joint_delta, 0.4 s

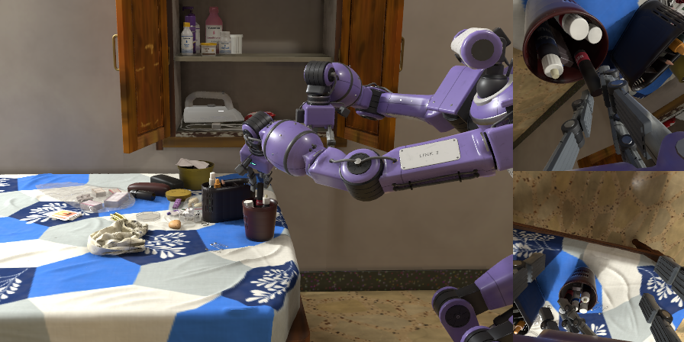R joints 79 85 -17 119 -85 109 -126, 534 -275 817, 0 0 -100, 0 100 0, 128. L joints 112 9 -37 50 75 -76 -73, 684 -326 747, -8 -65 -76, 85 -45 29, 16. Torso joints 192. Camera 781 1307 1201, -5 -97 -25, -100 5 1

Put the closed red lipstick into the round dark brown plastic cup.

R499501501500501499500500 L492490491477492510470484
